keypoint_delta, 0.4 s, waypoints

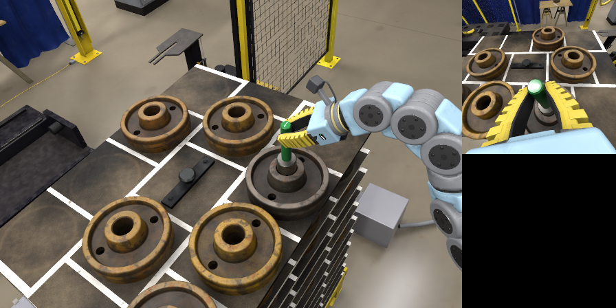R 55 605 614, -72 59 37, 38 -12 92, 19. Camera 1969, -8 73 68, 99 11 0

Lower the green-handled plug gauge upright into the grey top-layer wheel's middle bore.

R501503506503501506494506483
